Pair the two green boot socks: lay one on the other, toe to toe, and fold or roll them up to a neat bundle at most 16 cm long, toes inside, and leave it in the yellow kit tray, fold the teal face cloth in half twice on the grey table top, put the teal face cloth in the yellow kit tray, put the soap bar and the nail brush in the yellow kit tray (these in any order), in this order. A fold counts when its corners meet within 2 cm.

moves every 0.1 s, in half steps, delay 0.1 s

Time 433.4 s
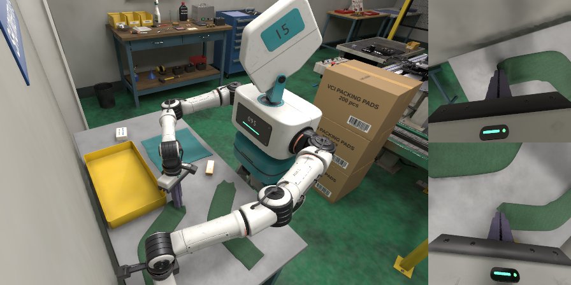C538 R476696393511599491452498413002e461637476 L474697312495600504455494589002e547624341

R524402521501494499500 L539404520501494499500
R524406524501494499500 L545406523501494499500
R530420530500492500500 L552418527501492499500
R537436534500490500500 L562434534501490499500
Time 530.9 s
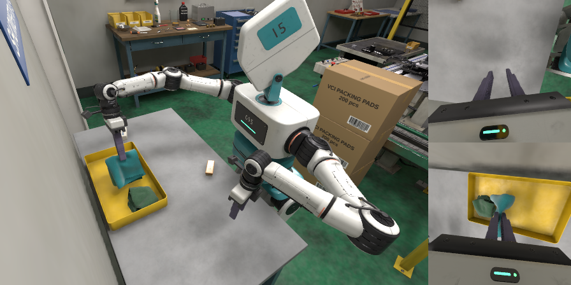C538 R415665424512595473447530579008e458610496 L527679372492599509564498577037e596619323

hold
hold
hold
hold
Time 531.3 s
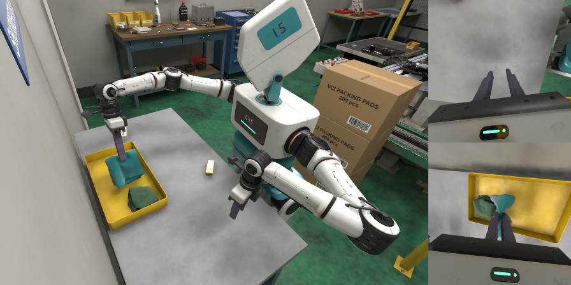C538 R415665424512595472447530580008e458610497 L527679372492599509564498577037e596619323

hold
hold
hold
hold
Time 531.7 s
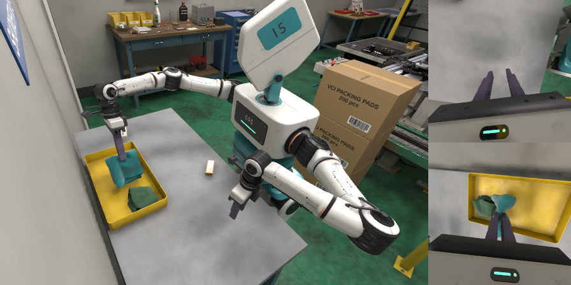C538 R415665424512595472447530580008e458610497 L527679372492599509564498577037e596619323

hold
hold
hold
hold
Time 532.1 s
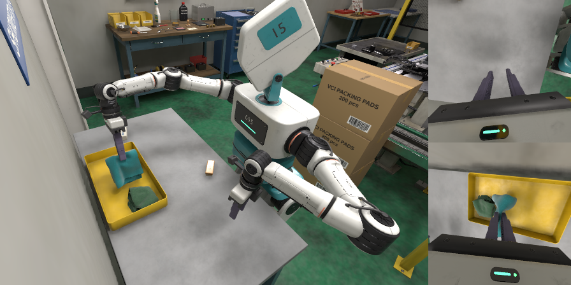C538 R415665424512595472447530580008e458610497 L527679372492599509564498577037e596619323

hold
hold
hold
hold
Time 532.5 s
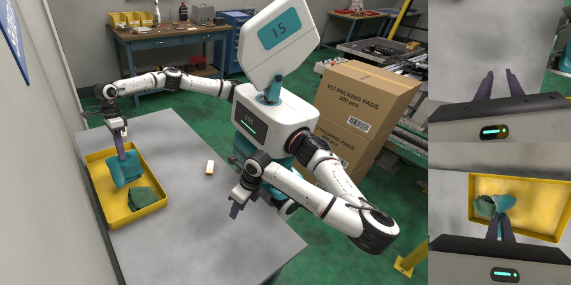C538 R415665424512595472447530580008e458610497 L527679372492599509564498577037e596619323

hold
hold
hold
hold
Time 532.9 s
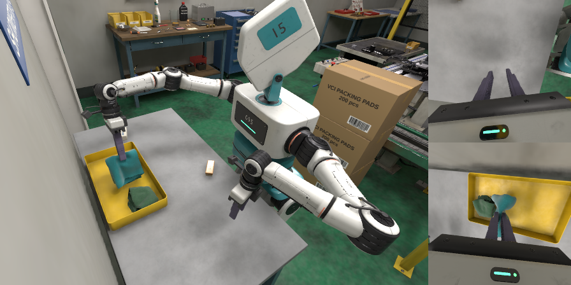C538 R415665424512595472447530580008e458610497 L527679372492599509564498577037e596619323

hold
hold
hold
hold
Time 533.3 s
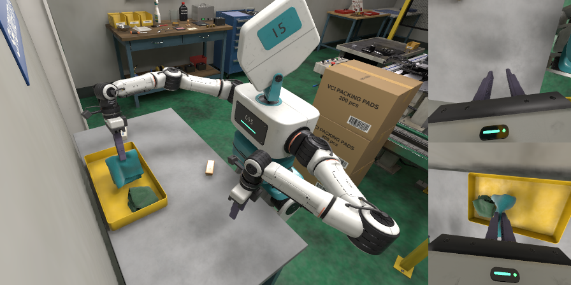C538 R415665424512595472447530580008e458610497 L527679372492599509564498577037e596619323

hold
hold
hold
hold
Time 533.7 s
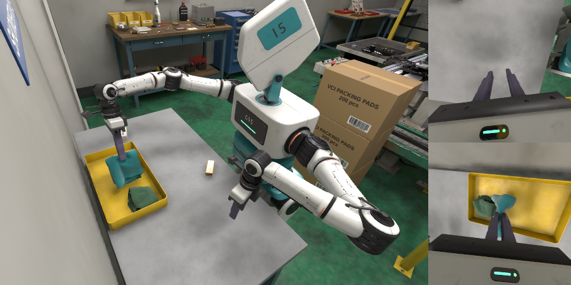C538 R415665424512595472447530580008e458610497 L527679372492599509564498577037e596619323

hold
hold
hold
hold
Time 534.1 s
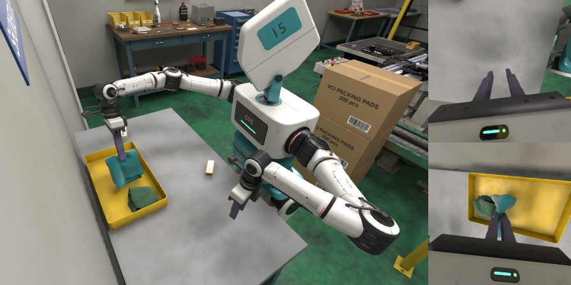C538 R415665424512595472447530580008e458610497 L527679372492599509564498577037e596619323

hold
R504516504
R506534511500500500500
R493540518506500503500
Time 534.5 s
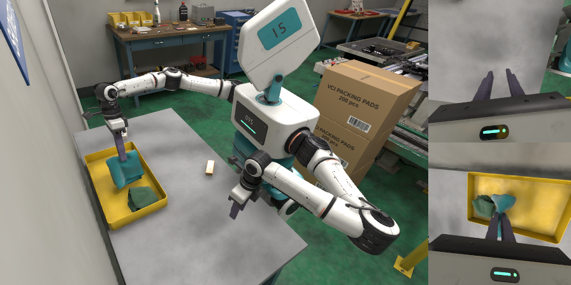C538 R416667424512595472447530579008e458611497 L527679372492599509564498577037e596619323

R477534522510502507500
R467532527514502509500
R462532529515500510500
R459532529515500510500
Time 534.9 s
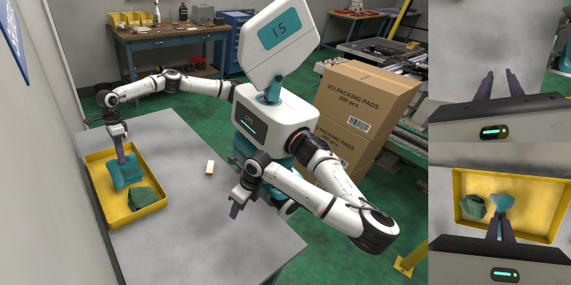C538 R411675429507598480446521582008e458613498 L527679372492599509564498577037e596619323

R459530529517502511500
R463530528517502511500
R466530525515500513500
R477518517511500509500
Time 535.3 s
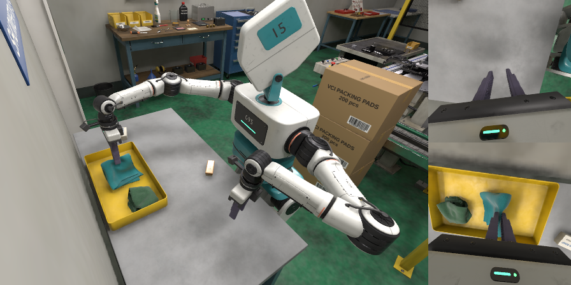C538 R402681436500600492445507583008e458615493 L527679372492599509564498577037e596619323

hold
R500500500
hold
hold
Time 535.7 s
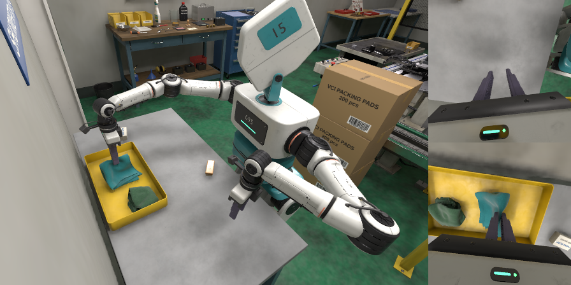C538 R400683437497600495445503583008e458616491 L527679372492599509564498577037e596619323

hold
R504486504501500501500
R508472509
R510468510
R510472513
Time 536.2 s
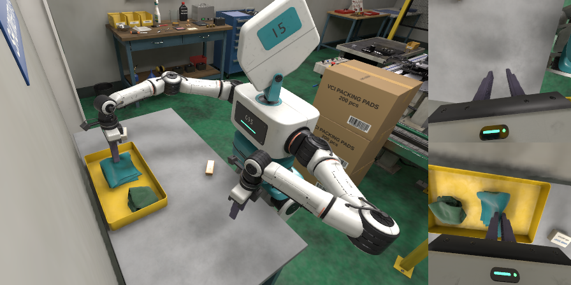C538 R402679438497600495445502583008e458614493 L527679372492599509564498577037e596619323

R508478517e501480521
R506484523e501482524
R500492523
R496500521
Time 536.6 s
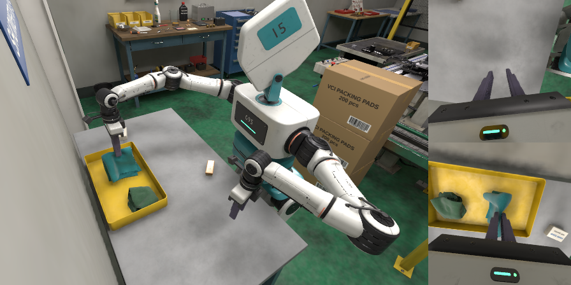C538 R403675442497600495445502583008e458610498 L527679372492599509564498577037e596619323

R496502513
hold
hold
hold
R499516499501498501500
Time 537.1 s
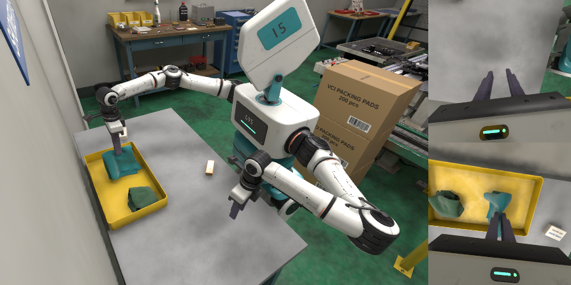C538 R403675444497600495445503583008e458610501 L527679372492599509564498577037e596619323

R497530497
R496536499
R494532500
R496520501
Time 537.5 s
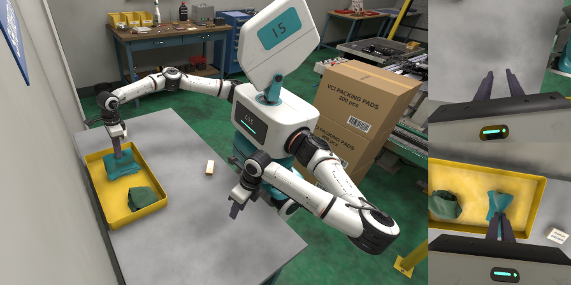C538 R402680444497600495444502583008e457613500 L527679372492599509564498577037e596619323

hold
hold
hold
hold
R503480494493500496500
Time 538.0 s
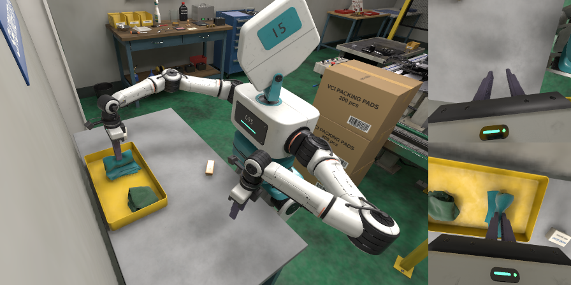C538 R402683444497600495444502583008e457614500 L527679372492599509564498577037e596619323

R506460486485500490500
R510458479480500486500
R516470476480500486500
R516486476482500487500
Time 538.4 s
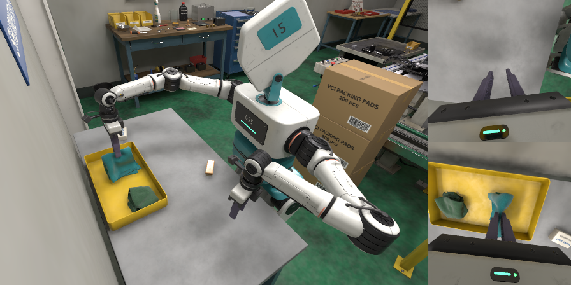C538 R403676441503599486445514582008e457613501 L527679372492599509564498577037e596619323

R511498483485500490500
R507512490490500493500
R501522496
R493528507504500504500
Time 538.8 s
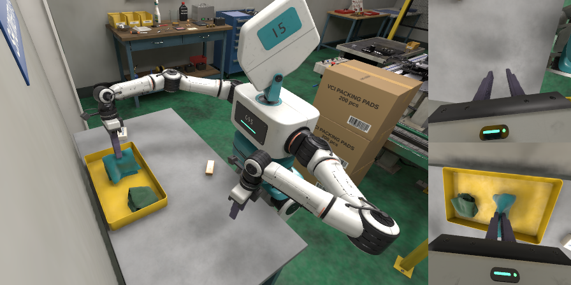C538 R405676438510596476446526580008e457615502 L527679372492599509564498577037e596619323

R487528518511500509500
R484528527517502511500
R481526527518502513500
R489516517514500509500
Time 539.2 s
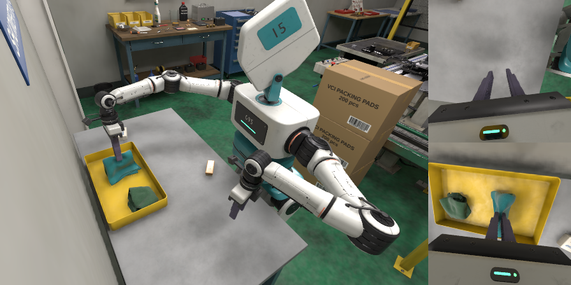C538 R403682441505598483445517582008e457616502 L527679372492599509564498577037e596619323

hold
hold
R499498501501500501500
R501494499503500503500
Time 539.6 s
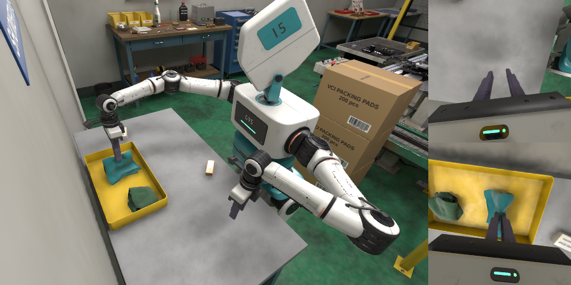C538 R402684443501599489445510583008e457616501 L527679372492599509564498577037e596619323

R507474490508500506500
R513452482514500509500
R517442475517500511500
R520446472518500513500
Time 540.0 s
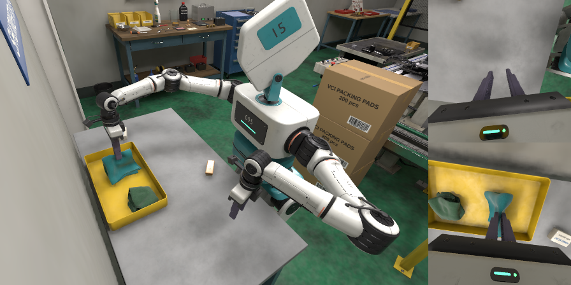C538 R403678441498600494445504583008e458612499 L527679372492599509564498577037e596619323

R523452469521500513500
R526456463523500514500
R526464461523500514500
R526472461523500514500
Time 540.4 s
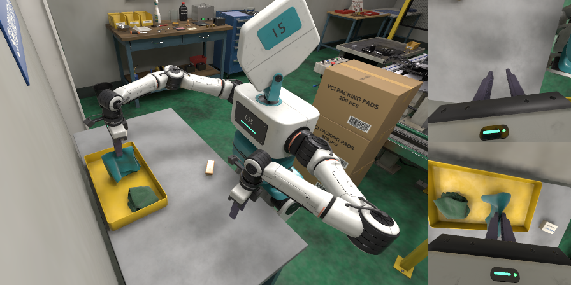C538 R408667434488599508445486582008e461605488 L527679372492599509564498577037e596619323

R527482459521500513500
R529490458518500513500
R530496456518500513500
R529500461517500511500
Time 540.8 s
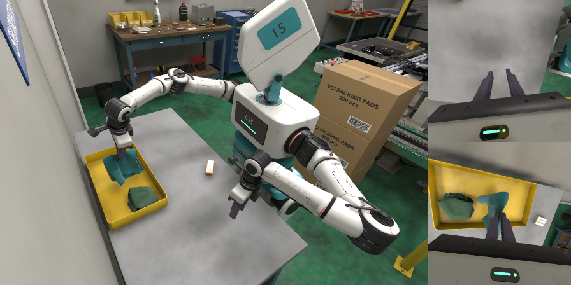C538 R414662424478595523447469579008e467603473 L527679372492599509564498577037e596619323

R517500477511500509500
hold
hold
R500500500
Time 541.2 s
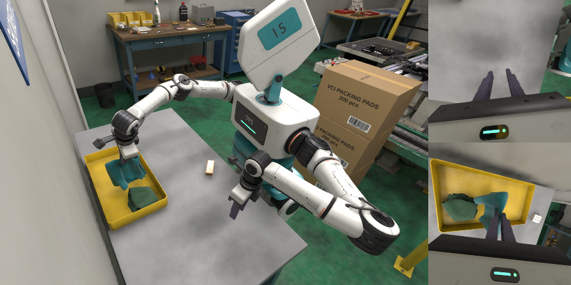C538 R418662419473591531449459576008e472605464 L527679372492599509564498577037e596619323

hold
hold
hold
hold
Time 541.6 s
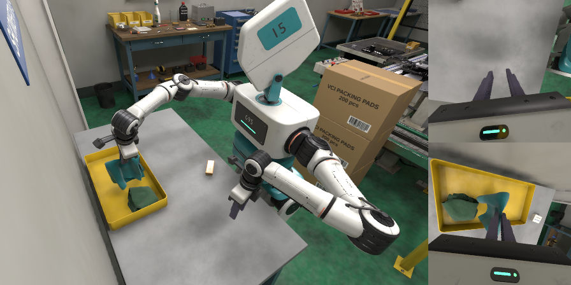C538 R418662419473591530449460576008e472605464 L527679372492599509564498577037e596619323

hold
hold
hold
hold
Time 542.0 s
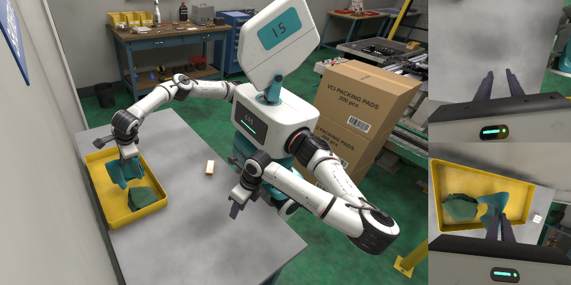C538 R418662419473591530449460576008e472605464 L527679372492599509564498577037e596619323

hold
hold
hold
hold
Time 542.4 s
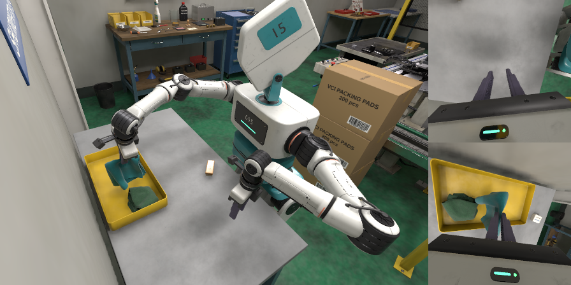C538 R418662419473591530449460576008e472605464 L527679372492599509564498577037e596619323

hold
hold
hold
hold
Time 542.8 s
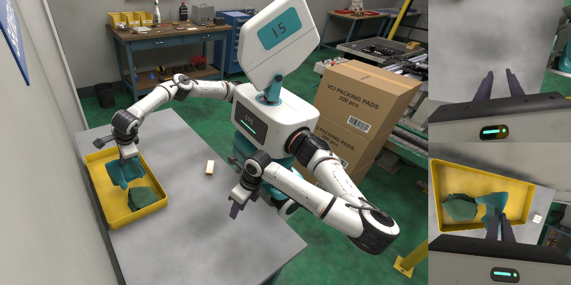C538 R418662419473591530449460576008e472605464 L527679372492599509564498577037e596619323

hold
hold
hold
hold
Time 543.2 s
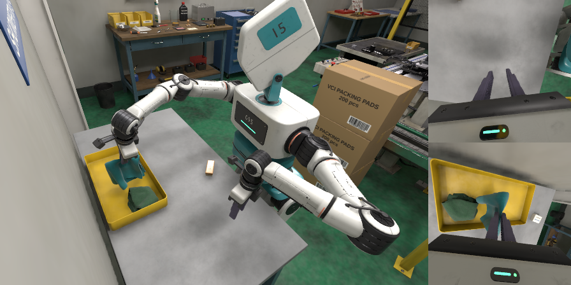C538 R418662419473591530449460576008e472605464 L527679372492599509564498577037e596619323

hold
hold
hold
hold
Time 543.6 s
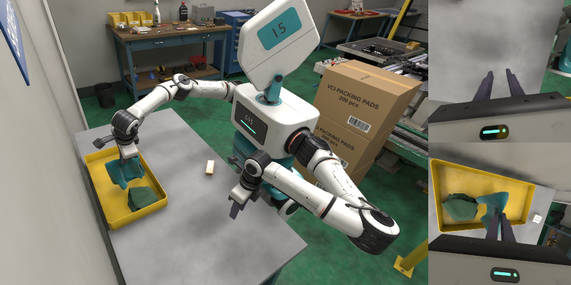C538 R418662419473591530449460576008e472605464 L527679372492599509564498577037e596619323

hold
R499512504489500491500
R497524508475500483500
R494528514469500480500
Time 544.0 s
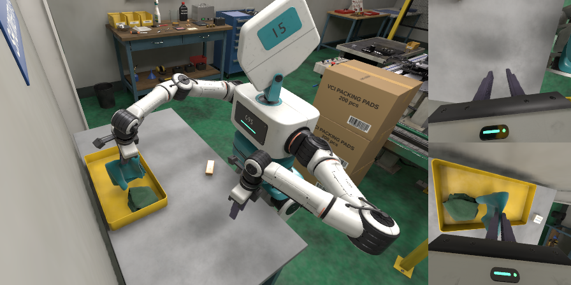C538 R418663419475593528448463577008e470605466 L527679372492599509564498577037e596619323

R494526514469500480500e466504573
R487526521472500480500e471510573
R479526532475500483500
R474524542480500486500
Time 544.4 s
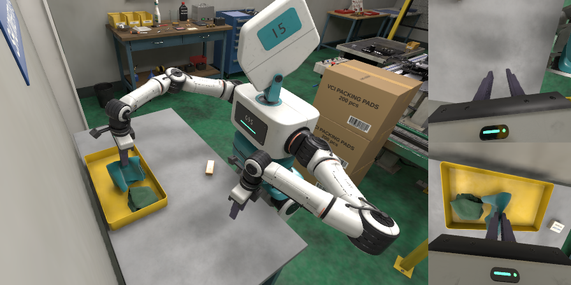C538 R416669423489599507445488583008e463606482 L527679372492599509564498577037e596619323

R471518545485500490500
R470510546492500494500
R471506548
R474504542499500499500
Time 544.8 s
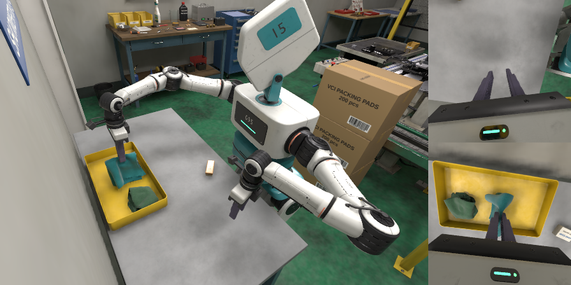C538 R410674433497600495444502583008e459609495 L527679372492599509564498577037e596619323

R480504528
R500502497497500497500
R519500470494500497500
R524502462494500497500
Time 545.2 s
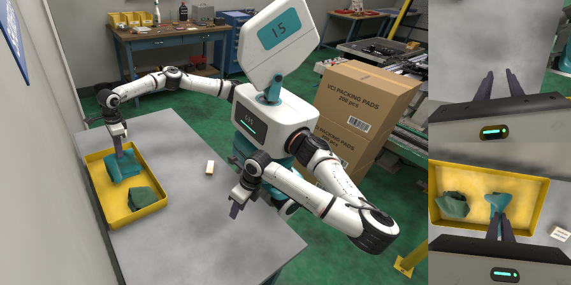C538 R406674438498600494444504583008e458610498 L527679372492599509564498577037e596619323

R519506468494500497500
R510514482
R503522497
R493528513
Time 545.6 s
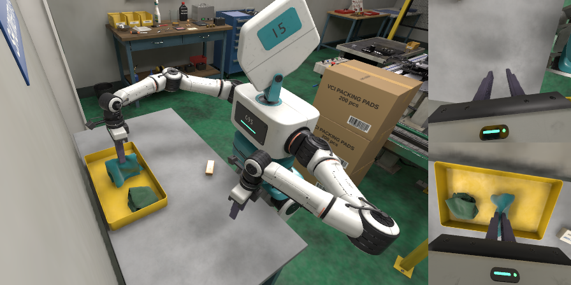C538 R410676432499600491444507583008e458611496 L527679372492599509564498577037e596619323

R484528521501500501500
R481528527504500501500
R481524527506500503500
R489514517
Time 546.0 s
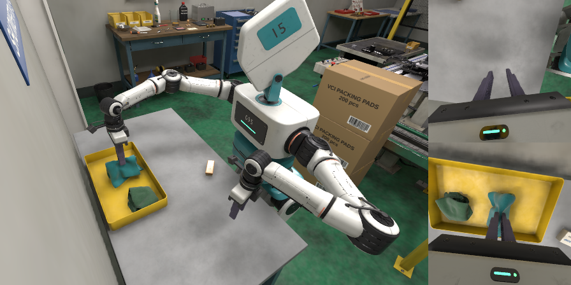C538 R408682436499600493444505583008e457614498 L527679372492599509564498577037e596619323

R496506507501500501500
hold
hold
hold
